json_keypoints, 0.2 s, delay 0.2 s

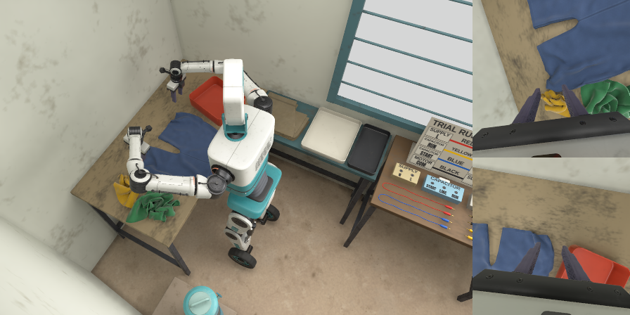R 630 -282 978, 18 0 -98, -1 -100 0, 56. L 586 166 996, 26 -1 -97, -96 7 -26, 56. Base. Camera -401 779 2596, 27 -44 -85, -89 -46 -4
{"right": {"points": [608.8, -282.3, 1096.2, 630.4, -244.3, 978.2, 629.7, -320.0, 978.0]}, "left": {"points": [555.1, 167.5, 1112.2, 550.0, 168.6, 986.5, 622.8, 163.3, 1006.3]}, "base": [0.0, 0.0, 0.000]}

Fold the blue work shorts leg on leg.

{"right": {"points": [609.9, -282.0, 1096.4, 630.5, -244.4, 978.1, 629.8, -320.0, 978.2]}, "left": {"points": [568.5, 174.9, 1101.2, 564.1, 166.0, 975.8, 635.2, 183.4, 994.8]}, "base": [-0.1, 0.0, 0.000]}
